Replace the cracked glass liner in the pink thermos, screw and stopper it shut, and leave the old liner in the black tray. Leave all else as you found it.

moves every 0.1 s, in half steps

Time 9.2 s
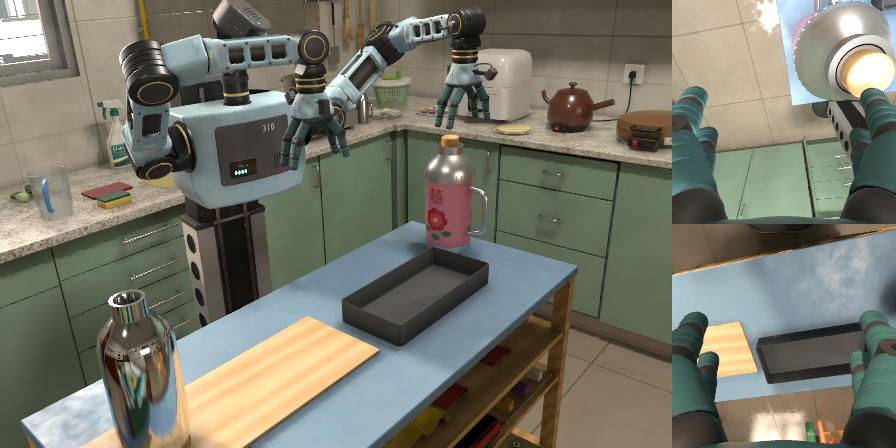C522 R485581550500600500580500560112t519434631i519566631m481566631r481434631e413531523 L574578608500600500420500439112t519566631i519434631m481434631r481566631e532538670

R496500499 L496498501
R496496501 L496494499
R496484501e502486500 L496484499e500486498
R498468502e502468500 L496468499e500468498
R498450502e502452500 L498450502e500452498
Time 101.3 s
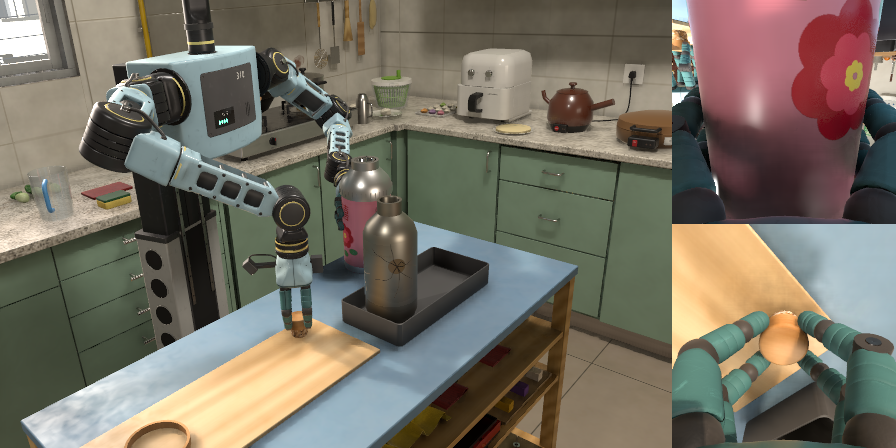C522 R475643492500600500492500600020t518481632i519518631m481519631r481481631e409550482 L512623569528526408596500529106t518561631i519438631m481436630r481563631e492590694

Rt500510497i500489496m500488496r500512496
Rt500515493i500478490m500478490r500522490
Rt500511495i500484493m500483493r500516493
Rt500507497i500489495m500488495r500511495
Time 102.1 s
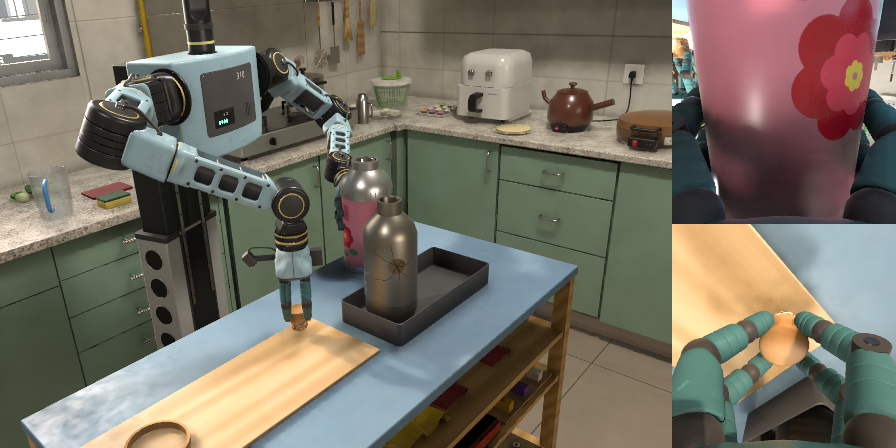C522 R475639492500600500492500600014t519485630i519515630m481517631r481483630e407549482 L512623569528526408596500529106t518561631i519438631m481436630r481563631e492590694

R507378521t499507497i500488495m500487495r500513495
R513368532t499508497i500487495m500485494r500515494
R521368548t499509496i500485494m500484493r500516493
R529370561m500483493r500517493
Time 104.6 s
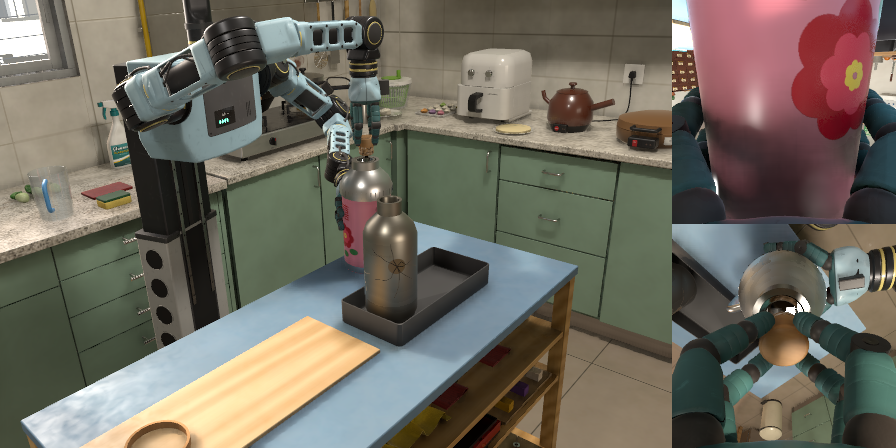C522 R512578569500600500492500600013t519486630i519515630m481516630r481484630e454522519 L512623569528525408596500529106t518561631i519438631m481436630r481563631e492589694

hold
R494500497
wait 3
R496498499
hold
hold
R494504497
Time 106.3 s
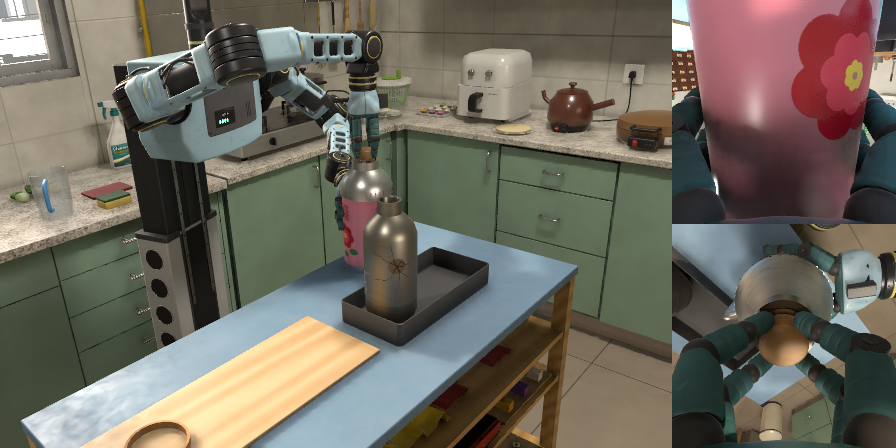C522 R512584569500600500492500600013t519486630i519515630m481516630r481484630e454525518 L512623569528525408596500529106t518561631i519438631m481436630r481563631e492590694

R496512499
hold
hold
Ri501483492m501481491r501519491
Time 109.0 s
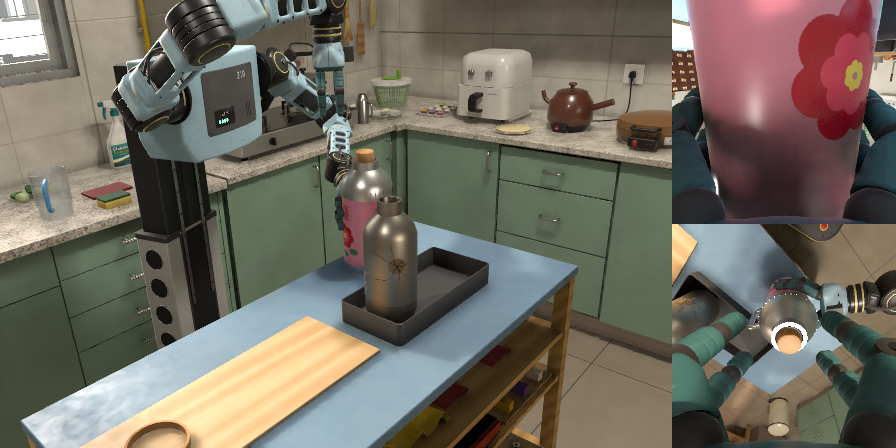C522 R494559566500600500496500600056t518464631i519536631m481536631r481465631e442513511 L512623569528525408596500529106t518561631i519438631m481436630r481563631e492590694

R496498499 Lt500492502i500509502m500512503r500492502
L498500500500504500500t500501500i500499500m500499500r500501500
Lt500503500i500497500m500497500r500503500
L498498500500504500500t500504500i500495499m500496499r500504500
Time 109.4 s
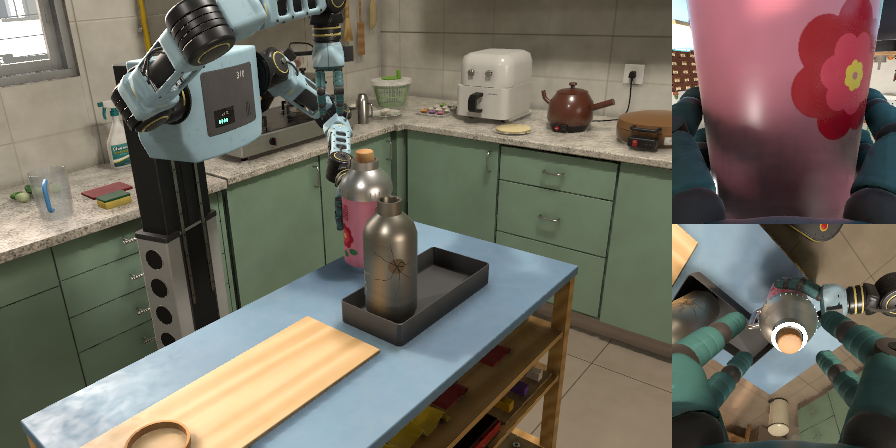C522 R494559566500600500496500600056t518464631i519536631m481536631r481465631e442513511 L512624569527525407596500528112t519564631i519435631m481432629r481567630e492589694

L495498503500504500500t500516492i500484492m500486492r500515493
L491492523500500500500t500517490i500482489m500483489r500518489
L483486546500494500500t500512492i500488492m500489492r500513491
L475478571t500504497i500495497m500497498r500504497
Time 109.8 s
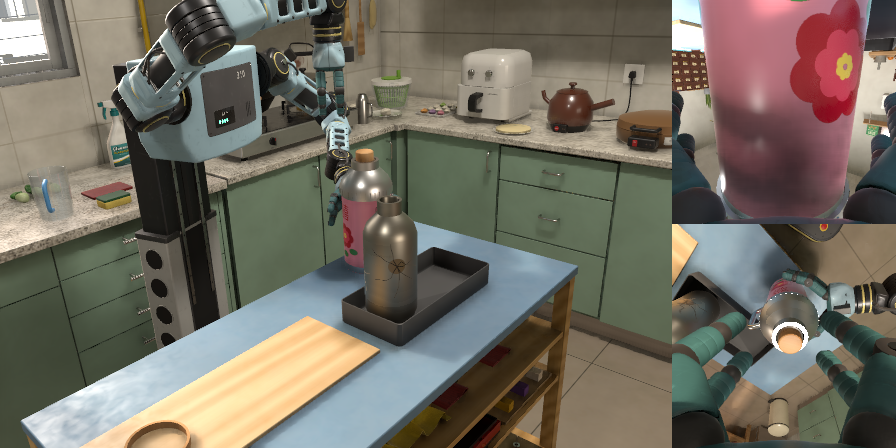C522 R494559566500600500496500600056t518464631i519536631m481536631r481465631e442513511 L511623572527526407596500527112t519580622i519420622m481418621r481581622e490588697

L471472587
L470462593m500502501
L473452589i500501500
L475452575r500499500
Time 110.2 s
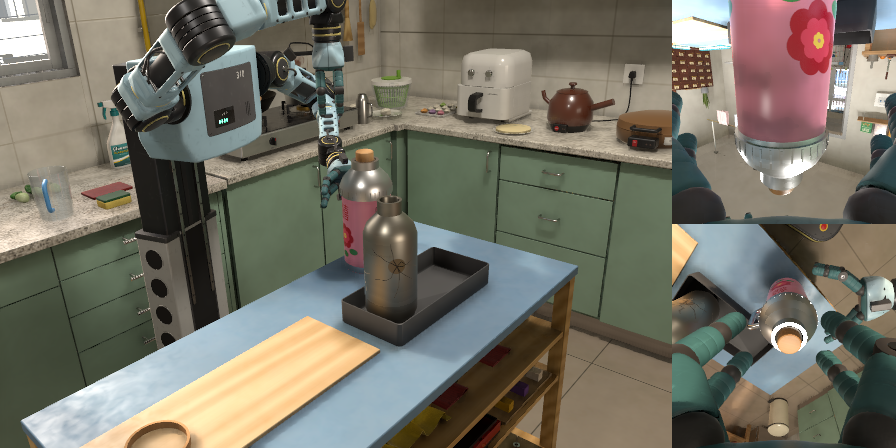C522 R494559566500600500496500600056t518464631i519536631m481536631r481465631e442513511 L507617587529526408596500530112t519580622i519419622m481420622r481581622e483577710

L478458555
L483472532
hold
hold
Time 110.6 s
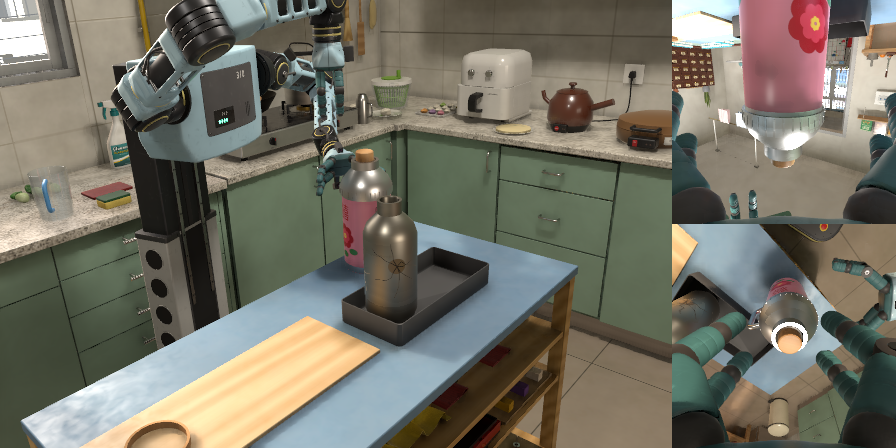C522 R494559566500600500496500600056t518464631i519536631m481536631r481465631e442513511 L504612595528526408596500529112t519580622i519420622m481420622r481580622e482566715

hold
hold
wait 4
L496498497
hold
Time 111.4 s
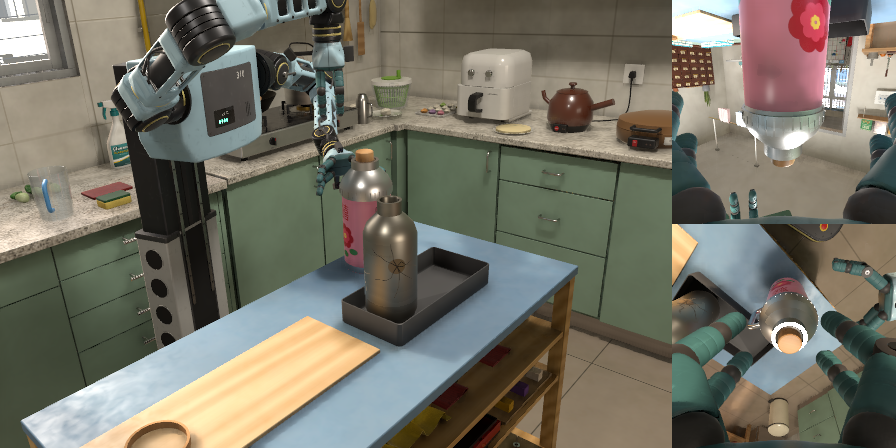C522 R494559566500600500496500600056t518464631i519536631m481536631r481465631e442513511 L504612595528525407596500529112t519580622i519420622m481420622r481580622e482566715

hold
hold
hold
L498500500
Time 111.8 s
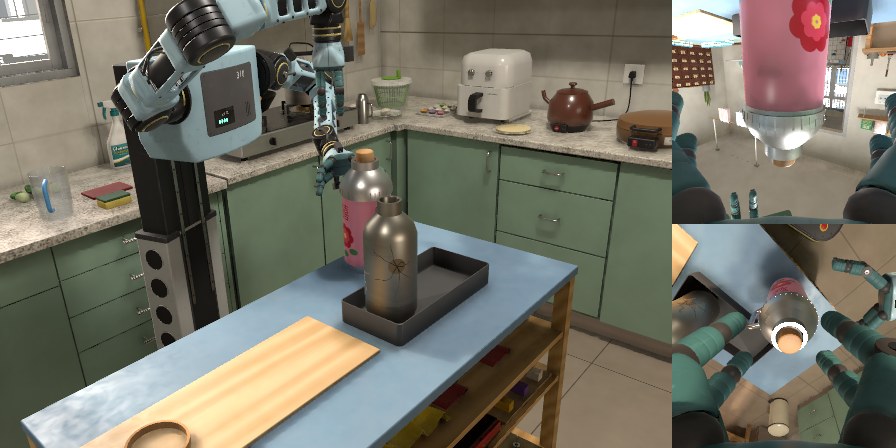C522 R494559566500600500496500600056t518464631i519536631m481536631r481465631e442513511 L504611595528525407596500529112t519580622i519420622m481420622r481580622e482567715

hold
hold
hold
hold
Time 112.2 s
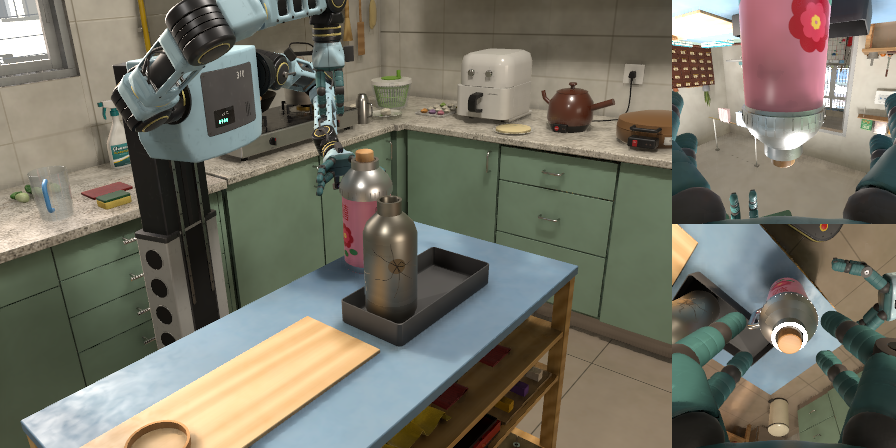C522 R494559566500600500496500600056t518464631i519536631m481536631r481465631e442513511 L504612595528525407596500529112t519580622i519420622m481420622r481580622e482567715

done
